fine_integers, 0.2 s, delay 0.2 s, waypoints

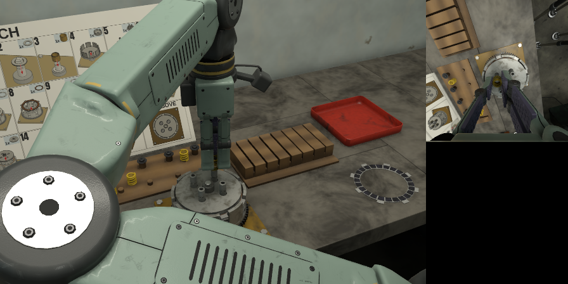R 650 7 128, 0 0 -100, -91 42 0, 17. Base. Camera 167 286 538, 71 -41 -57, -51 -86 -3
64999,689,12795,16885,-26490,-10,1711,0,0,0

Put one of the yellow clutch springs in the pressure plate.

64997,341,12511,16896,-26464,-60,1444,-40,0,0
